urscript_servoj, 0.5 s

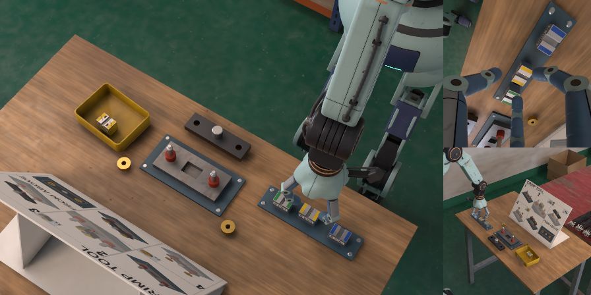R joints -5 37 108 -1 27 7, 454 46 66, 0 0 -100, 100 -2 0, 48, tips 0 -32 146, 28 16 146, -28 16 147. Torso joints 280. Base. Camera 996 180 1191, -42 -26 -87, -54 84 1
servoj([-0.0943, 0.6430, 1.8916, -0.0221, 0.4767, 0.1296])
rq_move(168)
set_thumb([0.000, -0.032, 0.146])
set_index([0.028, 0.016, 0.146])
set_middle([-0.028, 0.016, 0.147])
set_torso([0.280])
set_base([0.000, 0.000, 0.0000])

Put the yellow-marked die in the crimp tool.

servoj([-0.0958, 0.7133, 1.8752, -0.0263, 0.4231, 0.1440])
set_thumb([0.000, -0.033, 0.146])
